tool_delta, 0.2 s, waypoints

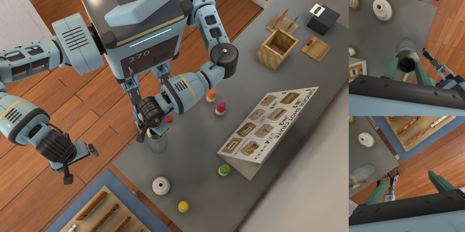R -329 911 187, 0 100 0, -88 0 -47, 110. L -76 1000 331, 0 100 0, -75 0 66, 45. Base. Camera 1219, 0 93 37, 100 0 0

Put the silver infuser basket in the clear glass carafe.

L499501506500500500490 B500500500
